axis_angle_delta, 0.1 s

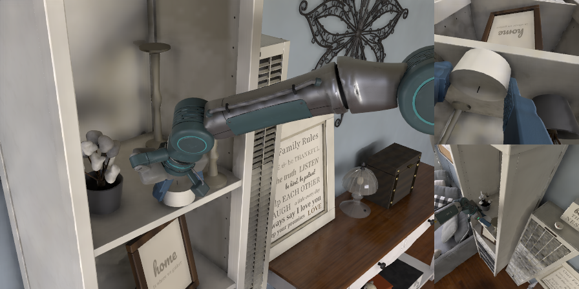R 673 -254 1433, 32 -46 -83, 82 57 0, 77. Camera 536 571 1960, 2 -90 -44, -100 -4 3

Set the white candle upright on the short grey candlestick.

position: -0.3 0.6 2.5; rotation: 0.03 0.04 -1.00 2.2; gripper: 6.4
